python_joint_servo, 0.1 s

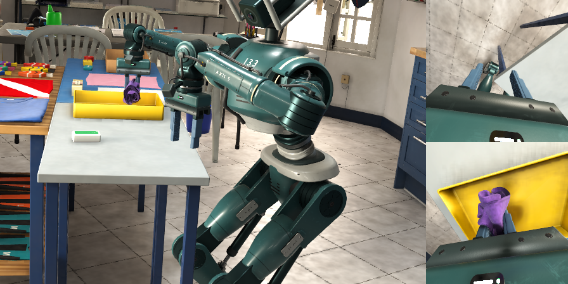R joints 124 103 -108 121 -88 106 -55, 291 -454 72, 1 0 -100, 97 -25 1, 21. L joints 93 60 -74 117 100 -106 79, 386 253 122, 1 -1 -100, 35 -94 1, 60. Torso joints 253. Base. Camera 991 1651 559, -42 -86 -28, -91 42 8
right.servo_j([2.160, 1.791, -1.888, 2.120, -1.539, 1.848, -0.959])
right.gripper.move(0.021)
left.servo_j([1.629, 1.055, -1.289, 2.048, 1.754, -1.841, 1.382])
left.gripper.move(0.060)
torso.move(0.253)
base.move(0.000, 0.000, 0.000)

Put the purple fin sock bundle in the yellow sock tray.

right.servo_j([2.094, 1.849, -1.917, 2.102, -1.616, 1.772, -1.058])
right.gripper.move(0.015)
left.servo_j([1.629, 1.055, -1.289, 2.047, 1.753, -1.842, 1.382])
